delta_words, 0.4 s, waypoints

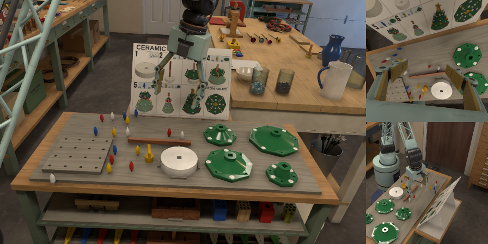R 4 453 911, -16 99 0, 92 15 -36, 133. Camera 613, 3 52 85, 100 -6 0

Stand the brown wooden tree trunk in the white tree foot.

R left 49 down 4 near 49 tipnear 12 cw 35 tipleft 19 close 69
